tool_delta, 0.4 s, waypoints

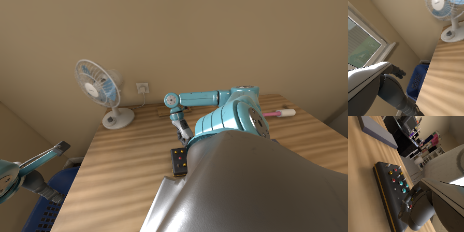R 46 484 329, -11 98 -15, 57 -6 -82, 0, tips 18 35 106, 18 57 108, 7 44 63. L -335 338 100, 0 100 0, 93 0 -38, 96, tips 15 12 123, 21 -106 124, 4 -106 125. Base. Head -68 42. Camera 563, 0 67 75, 100 0 0

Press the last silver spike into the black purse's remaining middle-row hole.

R532435492510497551501t501505498i501495498m500500501 L500500500500500500500 B500500500 E501500
